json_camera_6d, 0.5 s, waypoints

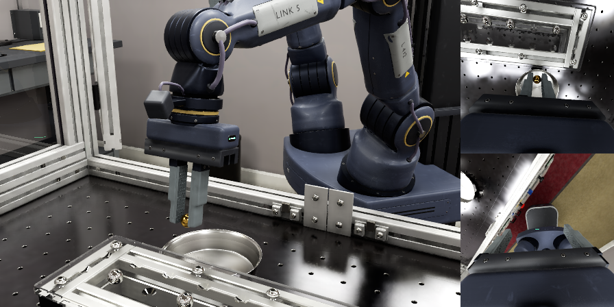R -17 -277 1039, 1 94 33, -27 -32 91, 110. L -56 78 669, -8 98 15, -88 -15 45, 17. Camera 432, -1 -94 -33
{"right": {"position": [-0.017, -0.277, 1.039], "rotation": [-0.964, 0.102, -0.246, -0.266, -0.318, 0.910], "gripper": 0.110}, "left": {"position": [-0.056, 0.078, 0.669], "rotation": [-0.470, 0.097, -0.877, -0.879, -0.146, 0.454], "gripper": 0.017}}

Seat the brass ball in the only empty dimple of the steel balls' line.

{"right": {"position": [-0.017, -0.277, 1.038], "rotation": [-0.964, 0.101, -0.246, -0.266, -0.317, 0.910], "gripper": 0.110}, "left": {"position": [-0.093, 0.118, 0.581], "rotation": [-0.464, 0.036, -0.885, -0.879, -0.149, 0.454], "gripper": 0.014}}
